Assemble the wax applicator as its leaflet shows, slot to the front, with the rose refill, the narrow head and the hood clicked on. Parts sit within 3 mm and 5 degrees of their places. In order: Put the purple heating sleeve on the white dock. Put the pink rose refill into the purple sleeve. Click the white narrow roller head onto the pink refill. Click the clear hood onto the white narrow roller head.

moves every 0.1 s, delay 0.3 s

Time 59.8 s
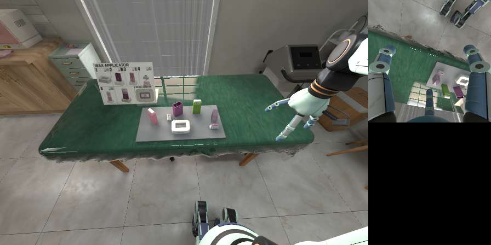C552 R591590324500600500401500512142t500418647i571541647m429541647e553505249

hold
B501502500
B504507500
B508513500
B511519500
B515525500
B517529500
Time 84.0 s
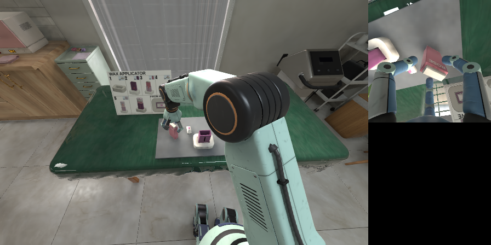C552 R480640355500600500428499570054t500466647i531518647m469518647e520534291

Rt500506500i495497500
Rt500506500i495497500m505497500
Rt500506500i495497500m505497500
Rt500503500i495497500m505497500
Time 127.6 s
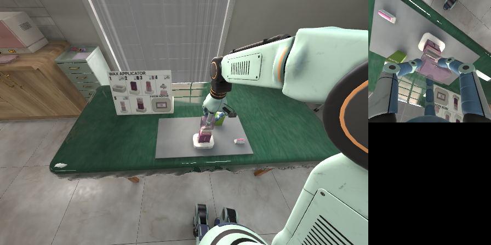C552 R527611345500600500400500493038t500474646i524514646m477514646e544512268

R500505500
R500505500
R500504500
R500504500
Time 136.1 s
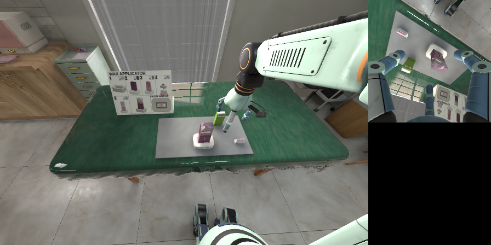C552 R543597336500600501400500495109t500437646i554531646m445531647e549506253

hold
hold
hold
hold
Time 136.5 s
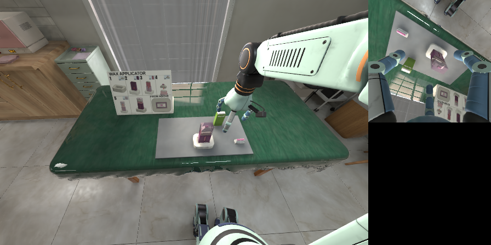C552 R543597336500600501400500495109t500437646i554531646m445531647e549506253

hold
hold
hold
hold
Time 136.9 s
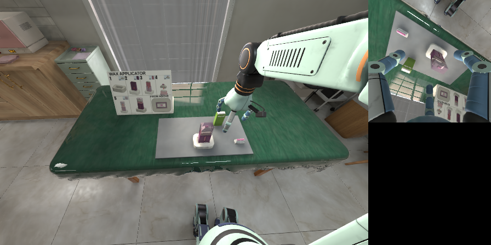C552 R543597336500600501400500495109t500437646i554531646m445531647e549506253

done
